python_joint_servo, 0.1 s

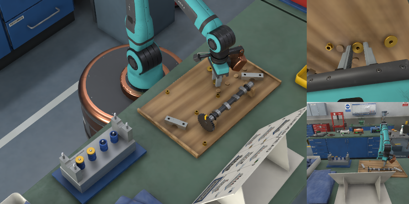R joints 27 -9 118 0 72 -67, 496 -217 27, 0 0 -100, -65 76 0, 28. Camera 888 -1549 1533, -29 57 -77, 90 43 -2
arm.servo_j([0.463, -0.159, 2.055, 0.000, 1.248, -1.165])
arm.gripper.move(0.028)

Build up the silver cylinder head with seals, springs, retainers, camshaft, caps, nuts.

arm.servo_j([0.464, -0.166, 2.030, 0.000, 1.280, -1.166])
arm.gripper.move(0.000)
